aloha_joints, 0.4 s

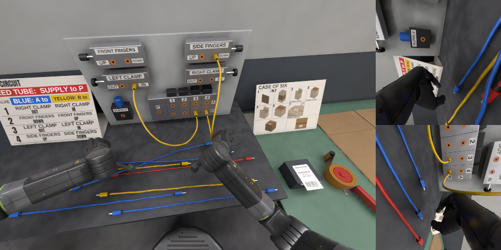R joints 16 14 -42 112 -33 -91 6, 447 -175 68, 21 -68 -70, 97 24 6, 11, tips 15 28 125, 15 65 125, 6 44 75, -10 40 66, -22 39 60. L joints 33 59 -64 122 -3 -96 46, 396 379 67, 2 71 -71, -100 -3 -5, 11, tips 15 -28 124, 15 -65 125, 7 -44 75, -10 -41 66, -22 -39 59. Torso joints 380. Base. Head 0 48. Camera 70 2 620, 67 0 -74, 0 -100 0
[0.569, 1.028, -1.118, 2.124, -0.048, -1.675, 0.800, 0.11, 0.015, -0.028, 0.124, 0.015, -0.065, 0.125, 0.007, -0.044, 0.075, -0.010, -0.041, 0.066, -0.022, -0.039, 0.059, 0.277, 0.239, -0.725, 1.958, -0.579, -1.596, 0.112, 0.12, 0.015, 0.028, 0.125, 0.015, 0.065, 0.125, 0.006, 0.044, 0.075, -0.010, 0.040, 0.066, -0.022, 0.039, 0.060, 0.380, 0.000, 0.000, 0.000, 0.000, 0.838]

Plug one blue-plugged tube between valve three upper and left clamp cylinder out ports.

[0.532, 0.993, -1.181, 2.026, -0.128, -1.590, 0.856, 0.11, 0.015, -0.028, 0.125, 0.015, -0.065, 0.126, 0.006, -0.044, 0.074, -0.010, -0.041, 0.066, -0.021, -0.039, 0.060, 0.231, 0.244, -0.735, 1.857, -0.607, -1.496, 0.204, 0.12, 0.015, 0.028, 0.125, 0.016, 0.065, 0.125, 0.006, 0.044, 0.074, -0.010, 0.040, 0.066, -0.022, 0.039, 0.060, 0.380, 0.000, 0.000, 0.000, -0.001, 0.837]
